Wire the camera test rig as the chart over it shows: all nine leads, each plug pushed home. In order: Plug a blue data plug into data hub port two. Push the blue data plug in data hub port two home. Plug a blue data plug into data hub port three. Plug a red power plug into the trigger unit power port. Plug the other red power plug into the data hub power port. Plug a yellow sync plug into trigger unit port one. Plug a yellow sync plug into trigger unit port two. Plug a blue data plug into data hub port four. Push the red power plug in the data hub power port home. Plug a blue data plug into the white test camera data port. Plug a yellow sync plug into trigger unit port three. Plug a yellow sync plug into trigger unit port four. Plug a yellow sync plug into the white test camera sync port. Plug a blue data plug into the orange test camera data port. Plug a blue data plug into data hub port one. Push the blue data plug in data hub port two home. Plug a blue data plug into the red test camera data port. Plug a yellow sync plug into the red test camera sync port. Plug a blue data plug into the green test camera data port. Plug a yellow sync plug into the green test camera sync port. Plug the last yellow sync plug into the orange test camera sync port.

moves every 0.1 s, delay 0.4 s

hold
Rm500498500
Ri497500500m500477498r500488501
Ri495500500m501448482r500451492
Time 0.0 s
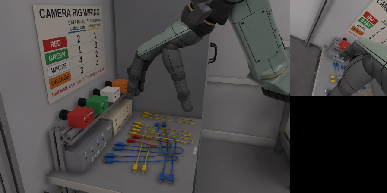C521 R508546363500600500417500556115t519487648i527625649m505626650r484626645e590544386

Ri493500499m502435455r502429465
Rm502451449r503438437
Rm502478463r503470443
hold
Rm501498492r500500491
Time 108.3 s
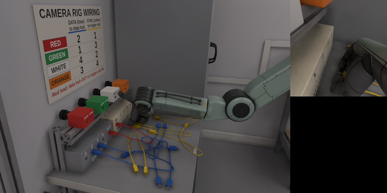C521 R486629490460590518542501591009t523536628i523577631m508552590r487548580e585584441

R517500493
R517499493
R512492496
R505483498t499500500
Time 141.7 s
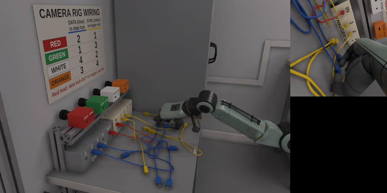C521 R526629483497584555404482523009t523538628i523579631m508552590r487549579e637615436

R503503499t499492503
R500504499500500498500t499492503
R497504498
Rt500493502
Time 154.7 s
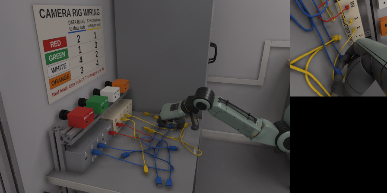C521 R528629483508585552404491528004t521537629i524568631m508553577r487551568e633614437

R477479499500487499500
R474483497500485500500t501507497i501493497
R474486495500484500500t502508496i502492496
R476488492500482501500t502509496i502491496
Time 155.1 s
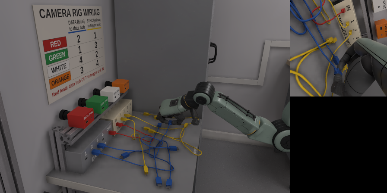C521 R527623483506585552403492525005t521537629i524568631m508554576r487552567e630613437

R477491491500482501500t502510496i502490495
R478494491500482500500t502511495
R477494490499482501500t502512495i502489494
R477494490499482501500
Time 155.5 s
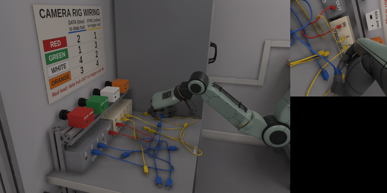C521 R516615481496585553400493503005t521537629i524568631m508554576r487552567e621609440

R479494491499483500500
R487497495499490500500
hold
R501500500500499501500t502511496i500490495
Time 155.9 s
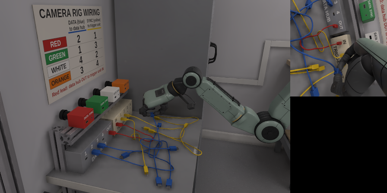C521 R504611477481585550403493475004t522537629i525568631m508554576r487552567e616607443

Rt501507497i499493496
R500500500t501506497i499494497
Ri501494497
R498500498500499500500
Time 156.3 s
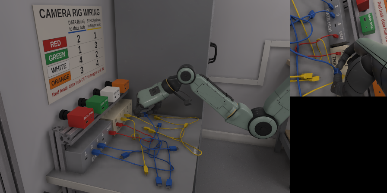C521 R498610474473585546409493460004t522537629i526567631m508554576r487552567e612604445

R491499488500493500500
R483499478500486500500
R479499474500483500500t501507497
R480500473500482500500t501508497i501492496
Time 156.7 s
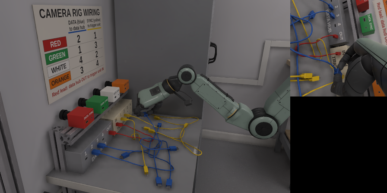C521 R498610474473585546409492460005t522537629i524568631m508554576r487552567e612604445

R481501473499482500500t502509496i502491495
R483503473499482500500t502510496i502490495
R485503473500482500500t502511495i502489494
R486505472500482500500t502512495
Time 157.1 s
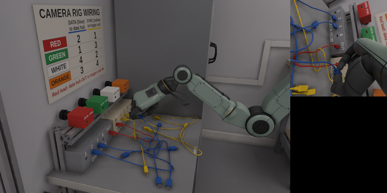C521 R492610466465585540417493444005t522537629i525568631m508554576r487552567e608602445

R485506472499482501500
R484506473498483502500
R483508474498484503500
R481509475498485504500
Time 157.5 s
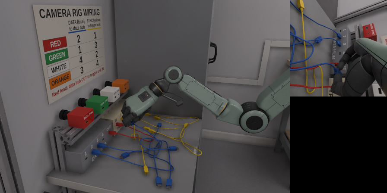C521 R483610453456585530436493424005t522537629i525568631m508554576r487552567e601598446

R481509481498488503500
R483510488499491503500
R485510496499495502500
R488509501
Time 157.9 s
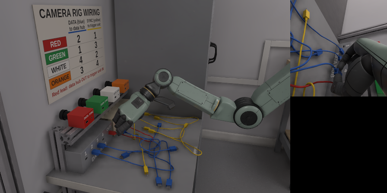C521 R476613440448584516458491410005t522537629i524568631m508554576r487552567e595593445

R494505502
hold
R500500500t502511496i502490495
R500500500t501507497i501493497
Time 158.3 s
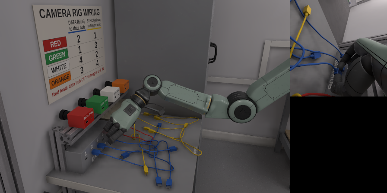C521 R468618434443582507471488405005t522537629i524568631m508554576r487552567e589587446

Rt501506497i501494497
R499500500
R498499501
R496499501
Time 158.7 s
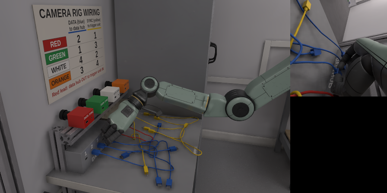C521 R466619435443582506471487405005t522537629i524568631m508554576r487552567e587585446

R495500502
R495500502
R495500503500500500500t501507497i501493497
R496501503t500509497i501492496
